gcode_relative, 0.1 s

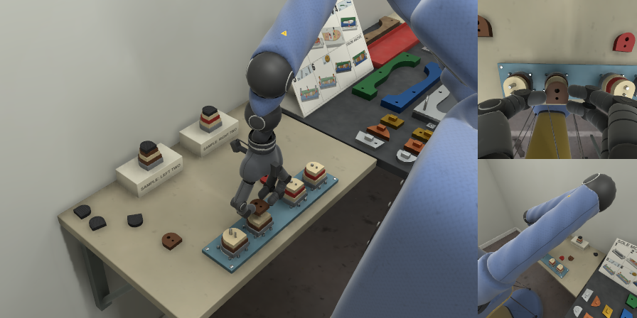R 493 -15 81, 0 -1 -100, 1 -100 1, 33, tips 0 -29 159, 15 26 160, -15 26 161. Base. Camera -119 675 967, 55 -55 -63, -71 -71 1

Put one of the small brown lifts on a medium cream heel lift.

G91 G1 X0.1 Y0.6 Z-1.5 A0.0 B0.0 C0.0 S18.1
